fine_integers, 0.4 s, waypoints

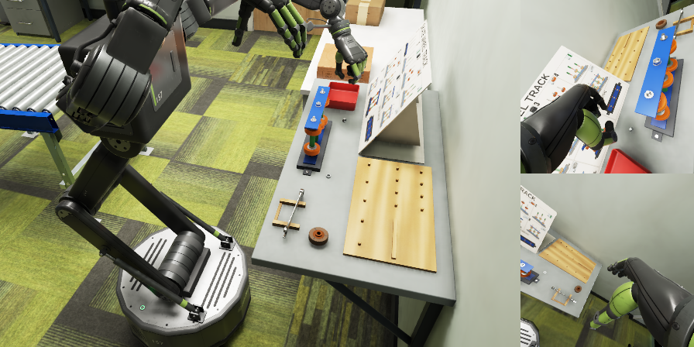R 405 -134 1282, 0 0 -100, 100 0 0, 96, tips 15 -12 123, 21 106 124, 4 106 125, -13 107 122, -28 104 102. L 523 349 953, 4 -4 -100, -72 69 -5, 13, tips 17 -27 107, 17 -67 108, 7 -43 74, -10 -40 66, -22 -40 59. Base. Camera 595 -816 1599, -22 71 -67, 96 27 -3
40462,-13360,128177,-22216,-22186,24,9600,1496,-1197,12309,2111,10565,12424,395,10618,12530,-1254,10668,12163,-2815,10435,10223,52273,34925,95349,-12334,28689,-813,1293,1722,-2708,10652,1743,-6655,10776,668,-4349,7403,-985,-4020,6578,-2171,-3952,5927,0,0,0

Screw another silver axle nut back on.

40542,-13371,128144,-22214,-22190,24,9600,1493,-1193,12310,2112,10562,12425,393,10616,12531,-1256,10666,12164,-2816,10434,10224,53400,35752,83275,-14405,27559,-968,1330,1722,-2691,10652,1746,-6704,10776,668,-4376,7341,-989,-4047,6516,-2128,-3948,5866,-3,3,2
